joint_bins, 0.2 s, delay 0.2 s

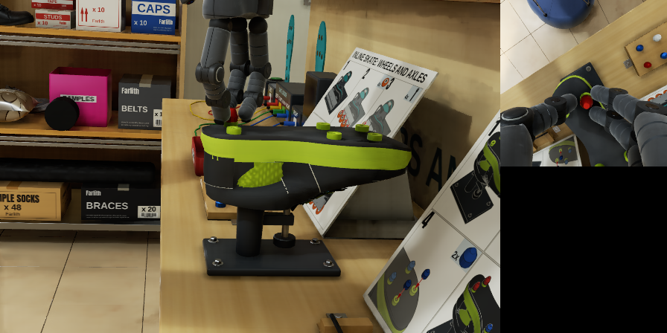R joints 152 31 -117 118 -75 50 116, 564 -124 214, -1 -1 -100, 57 82 -1, 16, tips 0 -20 176, 15 18 178, -15 19 178. Torso joints 328. Base. Camera 473 -968 359, 14 96 -26, 99 -13 7

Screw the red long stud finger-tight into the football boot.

131 126 123 128 134 129 58 27 128 128 128 128 128 128 128 128 128 129 128 128 128
